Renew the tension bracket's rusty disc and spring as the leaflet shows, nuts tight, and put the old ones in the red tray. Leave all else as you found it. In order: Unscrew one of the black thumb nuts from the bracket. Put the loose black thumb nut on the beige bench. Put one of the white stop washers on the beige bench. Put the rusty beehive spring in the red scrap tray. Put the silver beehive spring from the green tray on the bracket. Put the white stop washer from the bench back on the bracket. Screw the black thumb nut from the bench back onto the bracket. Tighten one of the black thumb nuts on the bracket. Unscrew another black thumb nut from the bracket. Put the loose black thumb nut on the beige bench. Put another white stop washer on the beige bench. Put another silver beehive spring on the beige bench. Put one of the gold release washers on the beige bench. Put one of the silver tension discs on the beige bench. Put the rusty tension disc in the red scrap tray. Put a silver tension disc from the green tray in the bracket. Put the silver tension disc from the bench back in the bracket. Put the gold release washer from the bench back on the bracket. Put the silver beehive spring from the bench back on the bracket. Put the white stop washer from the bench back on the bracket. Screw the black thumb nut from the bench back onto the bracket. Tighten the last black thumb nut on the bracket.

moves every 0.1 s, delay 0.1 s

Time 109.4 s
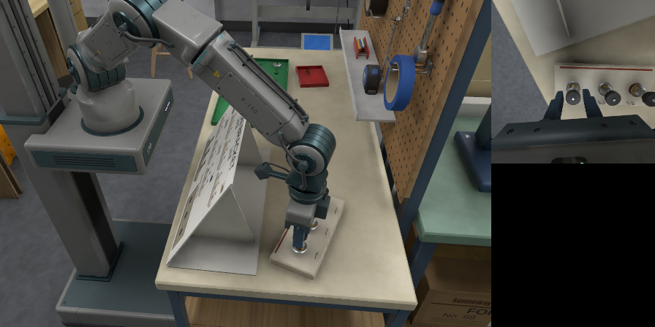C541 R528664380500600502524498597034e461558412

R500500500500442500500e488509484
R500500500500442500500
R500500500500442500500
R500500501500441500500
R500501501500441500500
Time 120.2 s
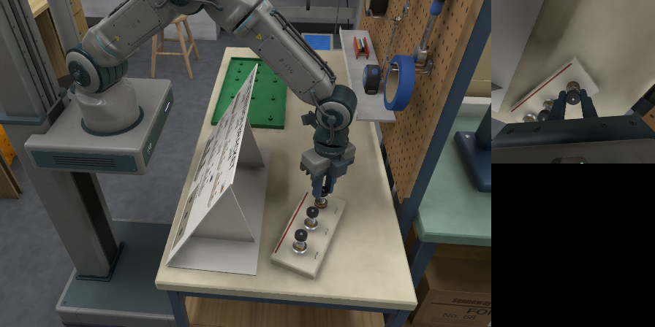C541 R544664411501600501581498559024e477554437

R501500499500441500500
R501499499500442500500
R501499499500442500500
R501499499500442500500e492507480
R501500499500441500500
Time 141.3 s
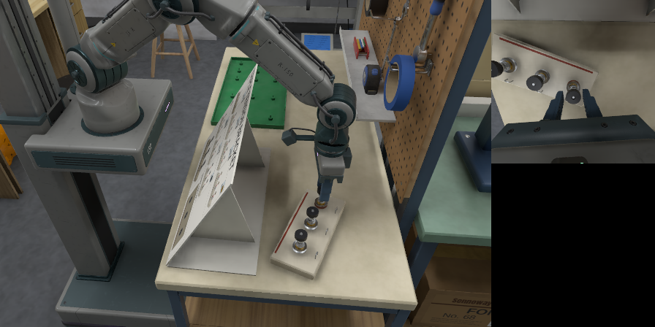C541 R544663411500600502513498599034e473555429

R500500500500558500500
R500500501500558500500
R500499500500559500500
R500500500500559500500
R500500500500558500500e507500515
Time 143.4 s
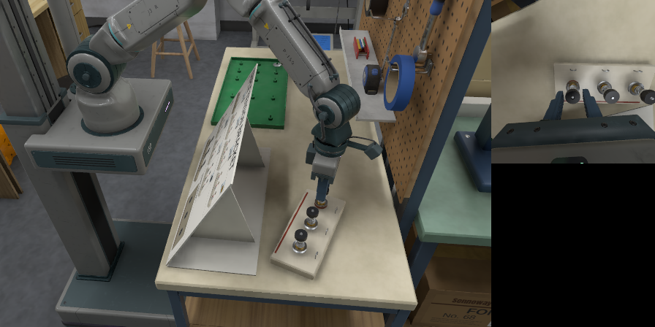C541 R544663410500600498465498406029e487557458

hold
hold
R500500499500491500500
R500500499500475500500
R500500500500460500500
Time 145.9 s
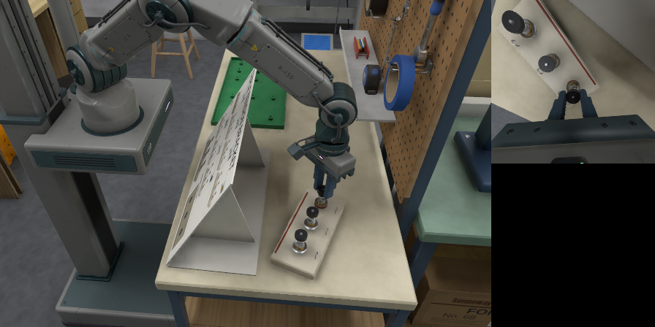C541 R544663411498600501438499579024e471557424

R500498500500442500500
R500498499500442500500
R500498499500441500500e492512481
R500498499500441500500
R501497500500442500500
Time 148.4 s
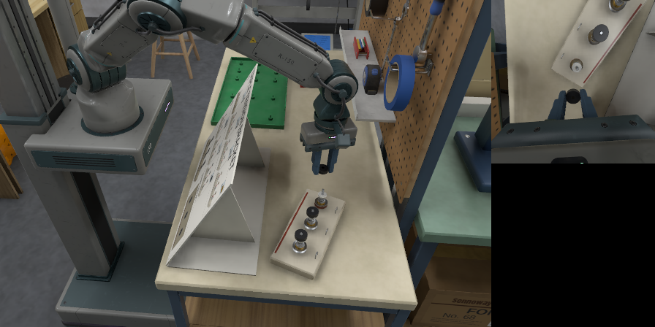C541 R544657423498600499400498490024e467557419

R501511516500556500500
R501511515500555500500
R501512513500555500500
R501514513500556500500
R501514513500556500500
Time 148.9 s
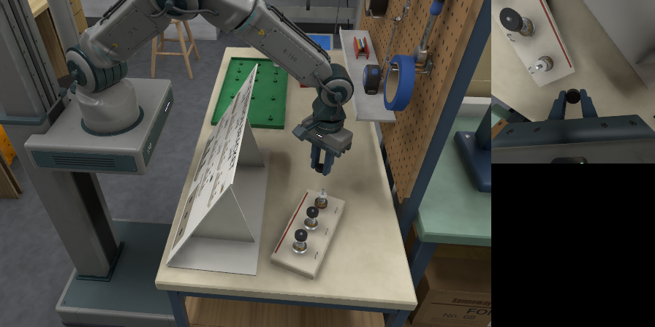C541 R545664431498600501438498578024e473554431

R501515512500555500500
R501516509500554500500e511503518
R500517507500552500500e511504516
R500515504500541500500
R500511502500527500500
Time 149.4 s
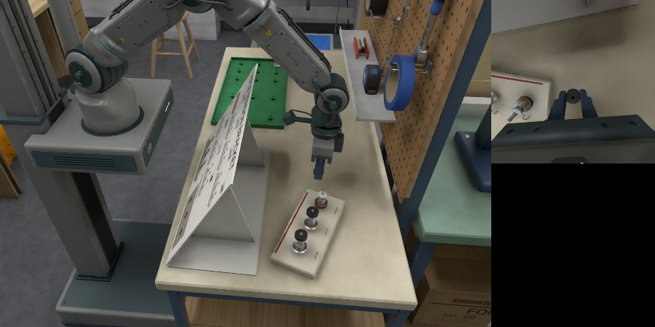C541 R546672436500600502528498596024e480555441

R500506500500514500500
hold
hold
hold
R500504500
R500508500
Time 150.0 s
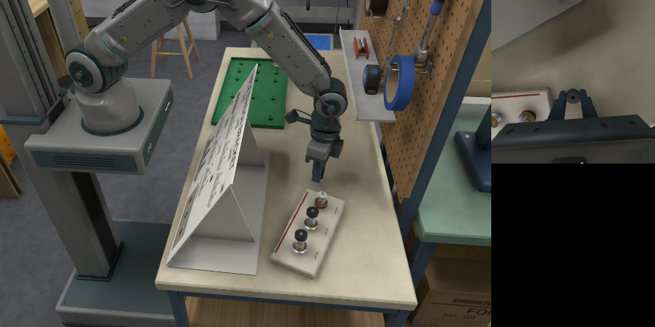C541 R546674436500600502545498589024e482556444

R500511500
R500511500
R499509500
R500506500
R500503500
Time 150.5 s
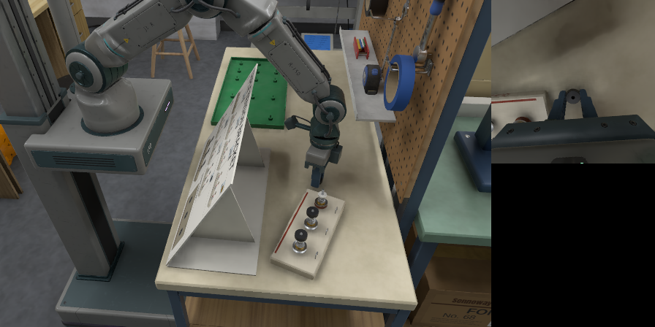C541 R546679436500600502545498590024e484558443

hold
hold
R500501500500501500514
R500501500500501500510
R500501500500500500500
hold
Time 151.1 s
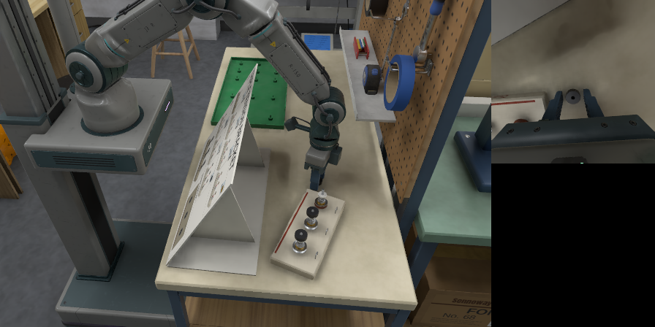C541 R546680436500600502545498589034e484559444

R499496500
R499490500
R500480498
R500470496
R500463488500500500494
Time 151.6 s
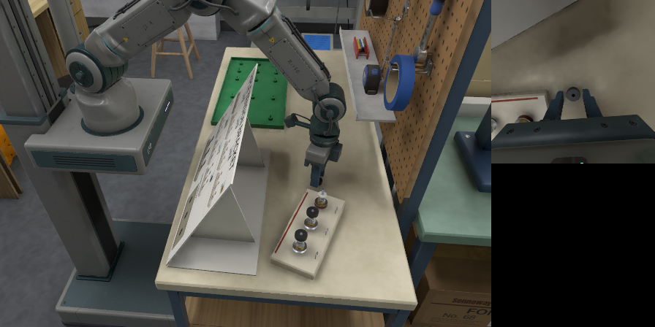C541 R546676435500600502545498589034e482557444

R498462476
R497466465
R498471459
R498480461
R499490465
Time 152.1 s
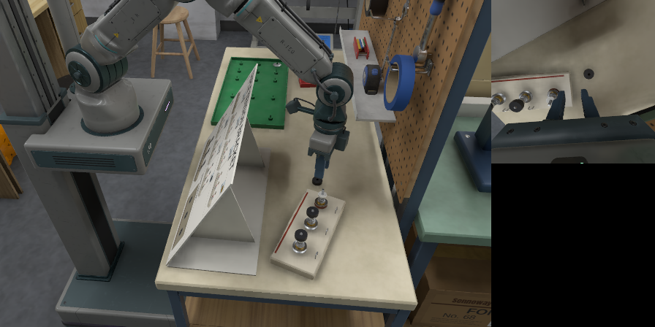C541 R545658422500600502545498589028e474550440

R499499474
R499505484
R499506493
hold
hold
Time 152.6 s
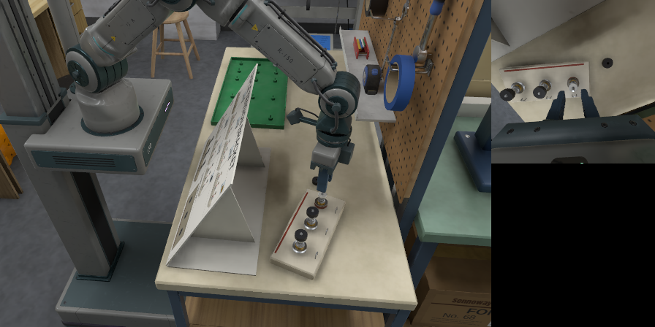C541 R544657411500600502545498589028e474552434

hold
R500505501
R500511501
R500516500
R501517500
R500515500
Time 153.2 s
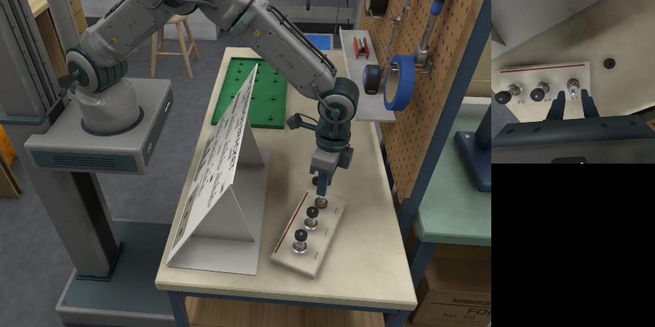C541 R545662411500600502545498589028e476554434

R500510501
hold
hold
R500500500
hold
R500500500500500500481
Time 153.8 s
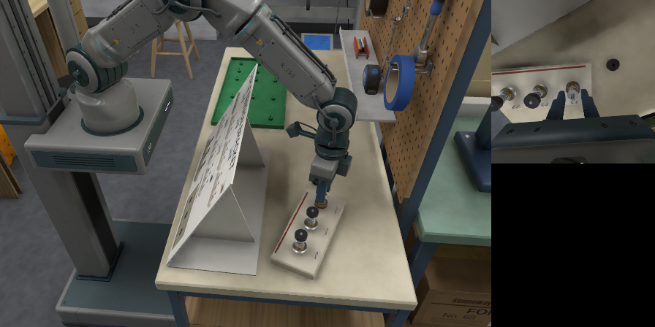C541 R545665411500600502545498589028e476556433

hold
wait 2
R500499500
R500494500
R500488500
R499481502e491491500
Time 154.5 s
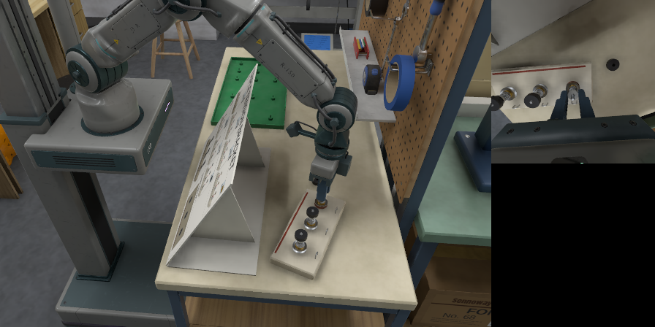C541 R545665411500600502545498589019e476555433

R498477505
R495481516
R492490527
R489505538
R487516544
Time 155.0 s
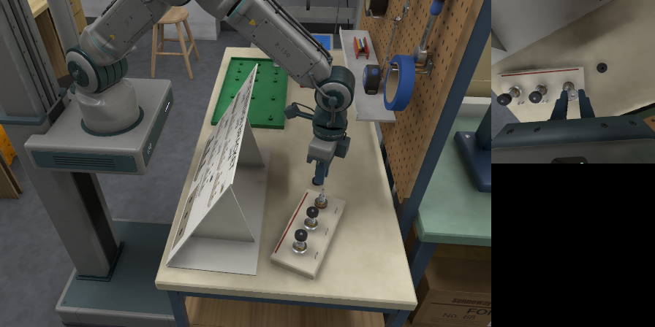C541 R542656419501600502545498589019e472547439

R487525544
R489527539
R492530526
R496529513
R499523505
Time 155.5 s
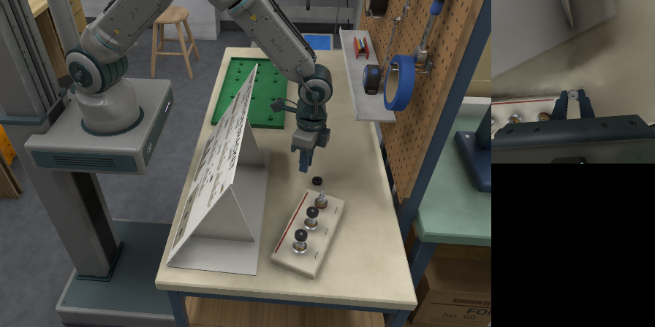C541 R537670437500600502545499589019e476549445

R500515502
hold
R500502500
hold
hold
R500504500
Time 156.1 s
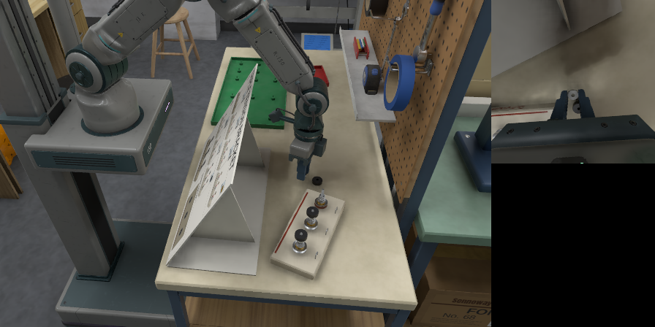C541 R537675438500600502545498589019e478551445

R500508500
R500510500
R500510500
R500508500
R500506500
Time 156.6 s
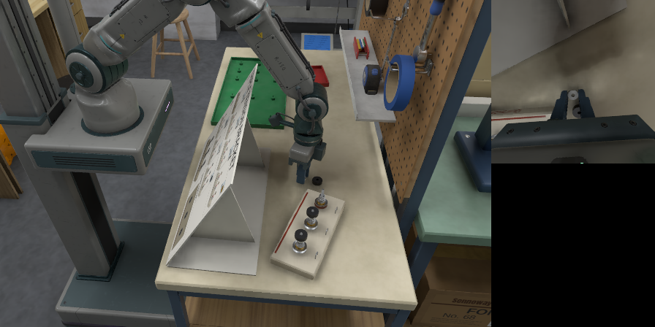C541 R537679438500600502545498589019e480553445

R500503500
hold
hold
R500501500500500500515
R500501500500500500510
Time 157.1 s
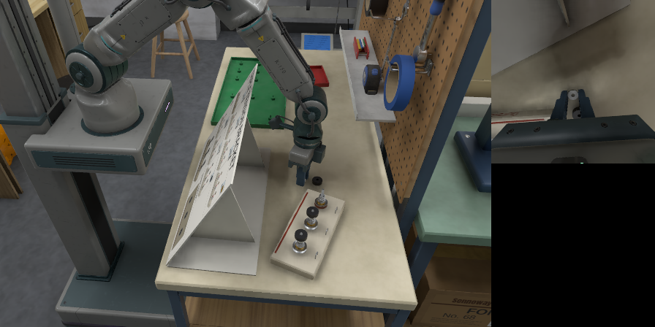C541 R537680438500600502545498589019e480554445

hold
hold
R500497500
R499490500
R500478499
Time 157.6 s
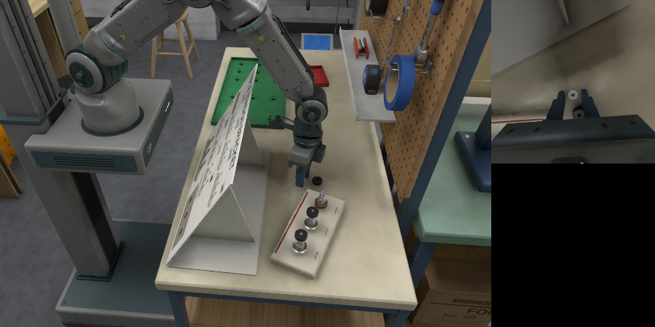C541 R537679438500600502545498589029e480554445

R500466498
R503461490500500500503
R506463477
R510469463500500500496
R513474455
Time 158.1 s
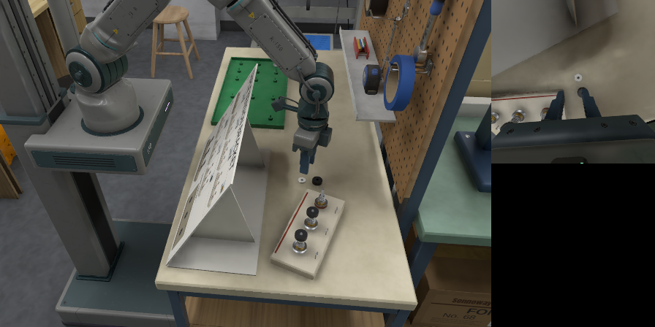C541 R538662432501600502545498589031e473546444

R513481454
R512490459
R509498470
R505504483
R502505492
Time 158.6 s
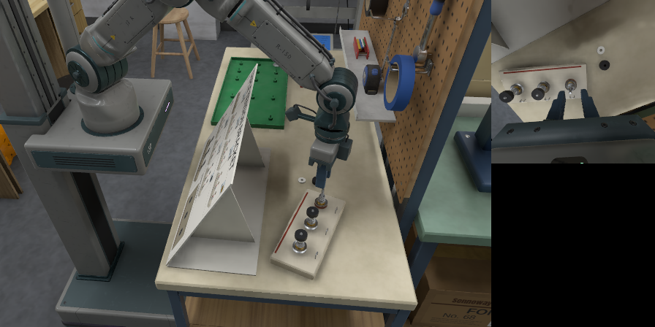C541 R544656412500600502545498589027e473550436

hold
hold
hold
R500508500e501504495
R500516500
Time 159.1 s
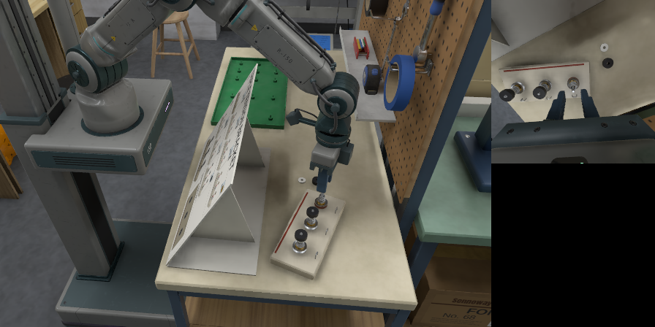C541 R544658411501600502545498589027e474552434

R500524500
R500525500
R500521500
R500514500
R500506500
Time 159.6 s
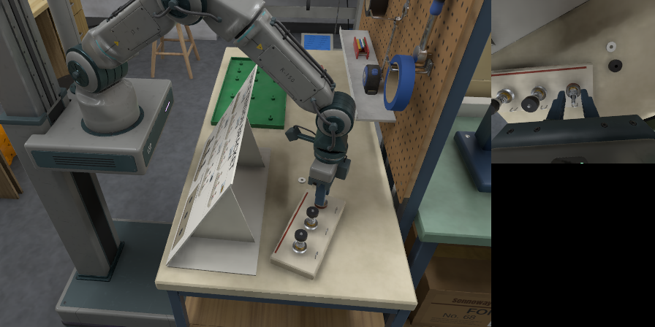C541 R544669411500600502545498589027e477557432

hold
hold
R500500500500500500481
hold
hold
hold
